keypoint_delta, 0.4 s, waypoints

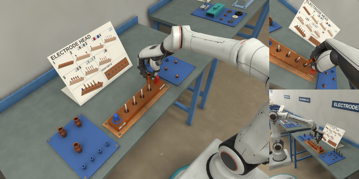R 24 682 723, -1 100 1, -75 -2 66, 15, tips 21 48 176, 34 85 178, 9 84 178, -14 61 79, -31 59 72. Base. Camera 826, -5 73 68, 100 7 0

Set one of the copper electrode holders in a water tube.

R500532501490500506511501487t500513496i499493498m500492496r500500500l501500500 B500500500
